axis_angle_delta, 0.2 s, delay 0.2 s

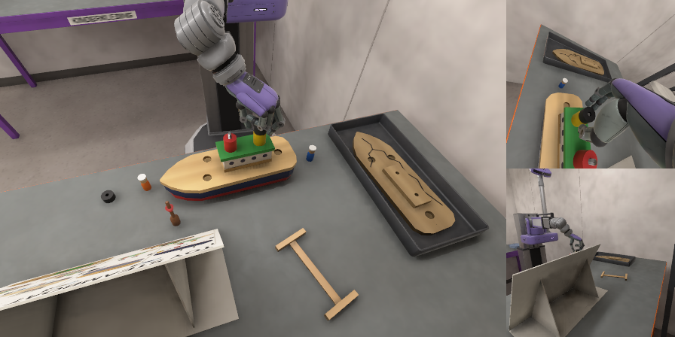R 668 15 169, 0 -2 -100, 44 90 -1, 38, tips 15 21 122, 24 74 123, 7 74 122, -8 31 78, -18 32 70. Base. Camera 1102 -80 574, -61 11 -79, 17 99 1

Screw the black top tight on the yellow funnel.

position: 0.1 0.1 0.0; rotation: 0.01 0.01 1.00 54.0; gripper: 2.9; thumb: 0.0 0.5 0.0; index: 0.0 -0.3 0.0; middle: 0.0 -0.4 0.0; ring: 0.0 0.0 0.0; little: 0.0 0.0 0.0
base: 0.0 0.0 0.0
